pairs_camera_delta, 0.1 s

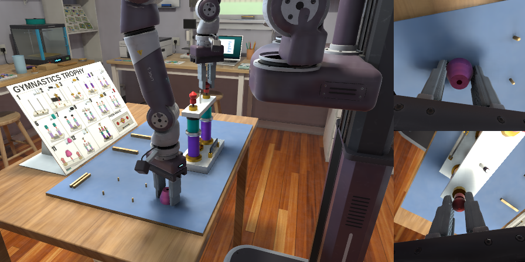R 31 -150 916, 0 91 40, -90 18 -39, 21. L -75 167 734, 0 91 40, -77 -26 58, 41. Base. Camera 471, 0 -92 -40

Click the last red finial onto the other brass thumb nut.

R: position x=+0 y=+5 z=+2 rotation rx=-0.1 ry=-0.1 rz=+0.1 grip=-21 | L: position x=+0 y=+0 z=+0 grip=-10 | base forward=+0 left=+0 turn_left=+0.0
